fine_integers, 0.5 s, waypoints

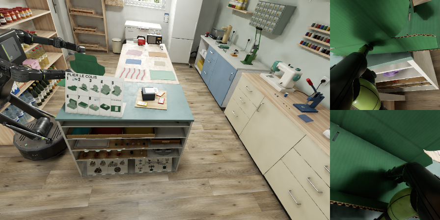R 576 -75 876, 2 2 -100, 53 85 2, 96, tips 14 -17 120, 21 106 124, 5 106 126, -13 107 121, -28 102 104. L 534 181 902, -3 9 -100, -35 93 9, 88, tips 4 10 122, 20 -145 94, 5 -40 64, -10 -38 59, -21 -38 54. Base. Camera 1001 -1381 1701, 21 75 -63, 98 -17 12
57587,-7491,87586,8605,30113,354,9600,1396,-1710,11995,2116,10581,12418,475,10558,12559,-1266,10669,12126,-2793,10195,10357,53388,18139,90190,5581,-30780,-1417,8767,396,1025,12218,2031,-14462,9421,519,-4023,6370,-1009,-3789,5863,-2147,-3757,5436,0,0,0

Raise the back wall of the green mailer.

57332,-7456,86914,8603,30292,-328,9600,1597,-1611,12005,2107,10533,12450,292,10806,12576,-1270,10673,12122,-2843,10411,10185,53295,17130,90455,5521,-30606,-1836,8475,394,1024,12230,3451,-13844,10272,520,-4025,6360,-1029,-3798,5869,-2074,-3734,5465,-1,1,1
